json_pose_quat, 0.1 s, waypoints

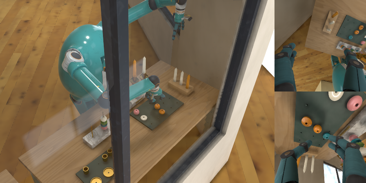R 466 -19 129, -7 40 -91, -98 -17 0, 44, tips 0 -31 146, 12 30 147, -12 30 147. L 445 367 394, 0 0 -100, 0 -100 0, 126, tips 0 75 145, 12 -74 147, -12 -74 147. Base. Camera 963 -1331 1432, -32 67 -67, 90 44 1
{"right": {"position": [0.466, -0.019, 0.129], "rotation": [0.133, -0.749, 0.629, 0.161], "gripper": 0.044, "thumb": [0.000, -0.031, 0.146], "index": [0.012, 0.030, 0.147], "middle": [-0.012, 0.030, 0.147]}, "left": {"position": [0.445, 0.367, 0.394], "rotation": [0.001, 1.000, 0.000, 0.000], "gripper": 0.126, "thumb": [0.000, 0.075, 0.145], "index": [0.012, -0.074, 0.147], "middle": [-0.012, -0.074, 0.147]}, "base": [0.000, 0.000, 0.000]}

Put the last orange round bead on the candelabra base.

{"right": {"position": [0.475, 0.008, 0.089], "rotation": [0.142, -0.748, 0.627, 0.164], "middle": [-0.012, 0.029, 0.146]}, "left": {"position": [0.446, 0.367, 0.393]}}
